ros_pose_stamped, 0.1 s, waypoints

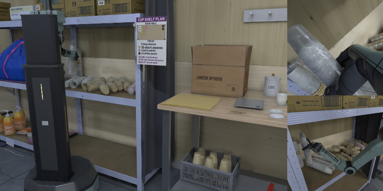R 798 158 1117, 87 24 -42, 23 -97 -8, 61, tips 19 13 149, 26 92 150, 5 93 150, -17 91 145. Base. Camera -1814 -900 1326, 97 11 -23, 11 -99 -1
pose: {position: {x: 0.7982, y: 0.1582, z: 1.1170}, orientation: {x: -0.840, y: -0.078, z: -0.529, w: 0.094}}
gripper: {position: 0.0609}
thumb: {thumb_x: 0.0185, thumb_y: 0.0126, thumb_z: 0.1487}
index: {index_x: 0.0264, index_y: 0.0924, index_z: 0.1496}
middle: {middle_x: 0.0049, middle_y: 0.0928, middle_z: 0.1498}
ring: {ring_x: -0.0167, ring_y: 0.0907, ring_z: 0.1452}
base: {forward: 0.0000, left: 0.0000, turn_left: 0.000}

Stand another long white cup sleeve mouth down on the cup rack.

pose: {position: {x: 0.8166, y: 0.2000, z: 1.0848}, orientation: {x: -0.809, y: -0.076, z: -0.577, w: 0.077}}
gripper: {position: 0.0460}
thumb: {thumb_x: 0.0195, thumb_y: 0.0556, thumb_z: 0.1388}
index: {index_x: 0.0263, index_y: 0.0680, index_z: 0.1445}
middle: {middle_x: 0.0052, middle_y: 0.0792, middle_z: 0.1466}
ring: {ring_x: -0.0161, ring_y: 0.0847, ring_z: 0.1442}
base: {forward: 0.0007, left: 0.0000, turn_left: 0.001}
